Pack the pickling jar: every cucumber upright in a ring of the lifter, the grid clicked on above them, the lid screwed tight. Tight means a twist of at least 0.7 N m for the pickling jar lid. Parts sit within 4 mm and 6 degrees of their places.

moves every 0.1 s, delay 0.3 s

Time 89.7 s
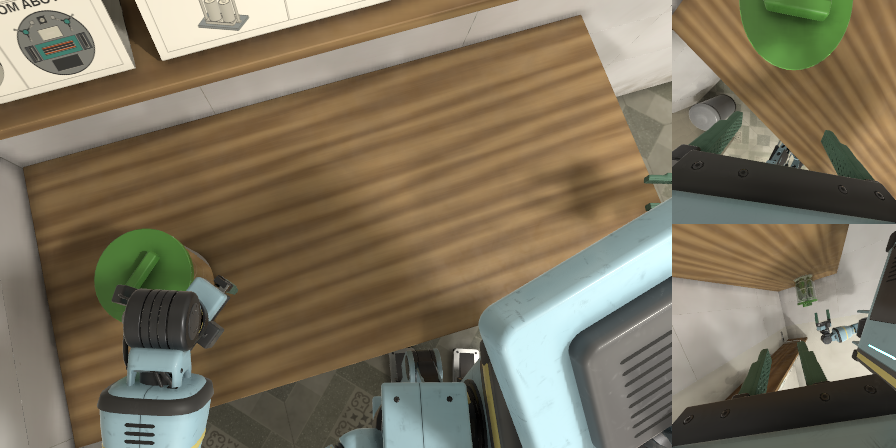C579 R632718305401514507493500400037e728711236 L449713253500600501559499581110e452673177

done
